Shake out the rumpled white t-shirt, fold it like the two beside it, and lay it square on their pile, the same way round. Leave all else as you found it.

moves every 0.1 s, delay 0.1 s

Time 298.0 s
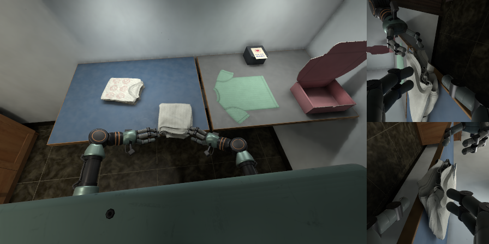C560 R510668327415534541470406515057t500463646i512537647m488537647e569625227 L464660321585546525455589487043t500531645i512470647m488470647e423625228

R497500500502500504500
R495499501502500504500i500501500m500501500
R494498502502500504500
R492499502503500505500
R492499502503500505500
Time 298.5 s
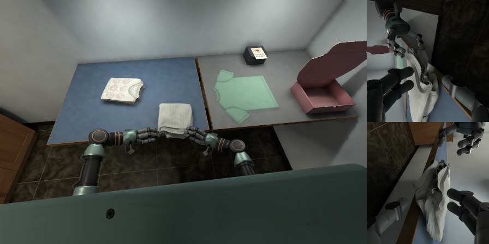C560 R507668328413525543477403511060t500461645i512537647m488538647e567625229 L464660321585546525455589487043t500531645i512470647m488470647e423625228

R492499502502500505500
R493499502502500505500
R494499502502500504500
R497499501
hold
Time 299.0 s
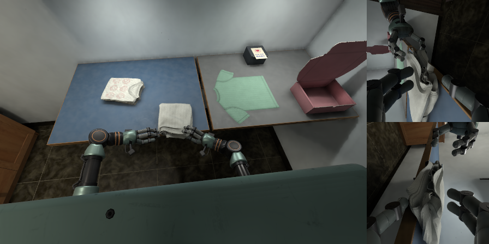C560 R504667329412518543484402508060t500461645i512537647m488538647e564626231 L464660321585546525455589487043t500531645i512470647m488470647e423625228

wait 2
Rt500506500i500496500m500496500
R500500499t500502500i500498500m500498500
Rt500508499i500494499m500494499
Rt500499500i500500501m500499500
Rt500501500i500498500m500498500
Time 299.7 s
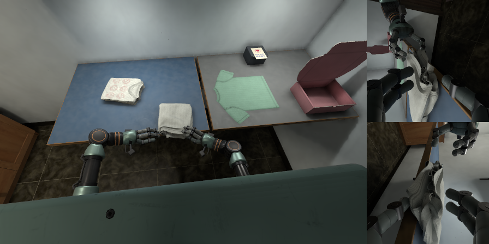C560 R504668329412518543484402508050t500466645i512534646m488534646e564626231 L464660321585546525455589487043t500531645i512470647m488470647e423625228

Rt500503500i500498500m500498500
Rt500503500i500496500m500497500
Rt500505500i500496500m500496500
R499499500t500514497i500489498m500489498
Rt500503500i500497500m500498500
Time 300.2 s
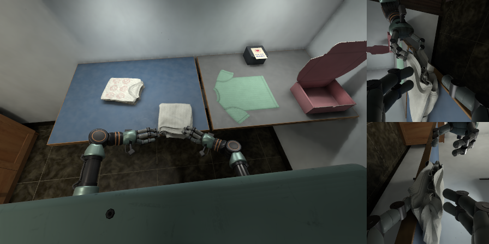C560 R504668329412518543484402508039t500473645i512528646m488528646e564626231 L464660321585546525455589487043t500531645i512470647m488470647e423625228

R500499499t500497501i500501501
Rt500496501i500501501m500501501
hold
Rt500503499i500497499
R500500500t500508498i500494498m500496499
Rt500512497i500491498m500492498
